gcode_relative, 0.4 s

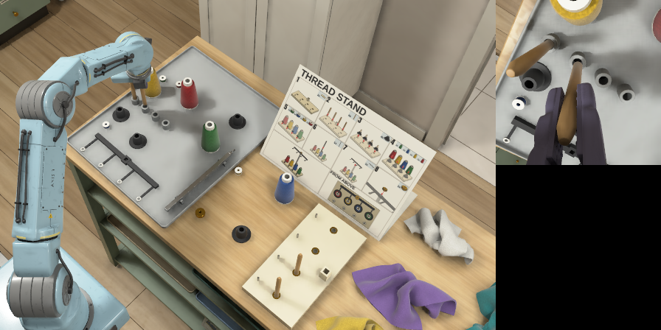R 648 304 127, 17 17 -97, 70 -71 0, 11. Base. Camera -21 -639 1464, 42 34 -84, 66 -75 2

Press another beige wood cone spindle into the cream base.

G91 G1 X-0.5 Y-6.1 Z4.1 A0.0 B0.0 C-0.5 S0.0
